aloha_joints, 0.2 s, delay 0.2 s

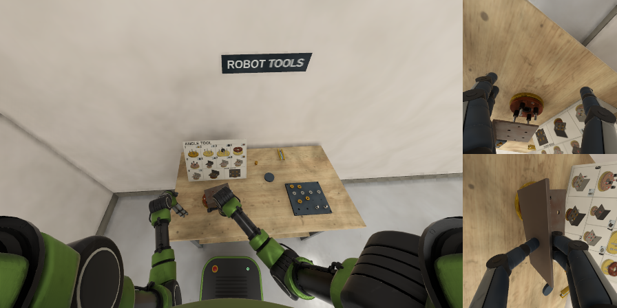R joints -41 1 94 1 -99 22, 444 59 141, 55 19 -81, 77 27 58, 0, tips 0 -9 144, 12 8 147, -12 7 147. L joints 20 -13 99 7 -44 -167, 447 306 97, 13 -22 -97, 86 50 0, 126, tips 0 75 145, 12 -74 147, -12 -74 147. Torso joints 825. Base. Head 0 52. Camera 110 1 1004, 62 0 -79, 0 -100 0
[0.347, -0.226, 1.732, 0.114, -0.771, -2.915, 1.00, 0.000, 0.075, 0.145, 0.012, -0.074, 0.147, -0.012, -0.074, 0.147, -0.717, 0.017, 1.638, 0.024, -1.722, 0.383, 0.00, 0.000, -0.009, 0.144, 0.012, 0.008, 0.147, -0.012, 0.007, 0.147, 0.825, 0.000, 0.000, 0.000, 0.001, 0.901]

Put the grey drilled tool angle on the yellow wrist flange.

[0.347, -0.228, 1.732, 0.115, -0.770, -2.916, 1.00, 0.000, 0.075, 0.145, 0.012, -0.074, 0.147, -0.012, -0.074, 0.147, -0.840, 0.102, 1.541, 0.039, -1.685, 0.713, 0.00, 0.000, 0.015, 0.132, 0.012, -0.021, 0.127, -0.012, -0.024, 0.125, 0.826, 0.000, 0.000, 0.000, -0.001, 0.901]
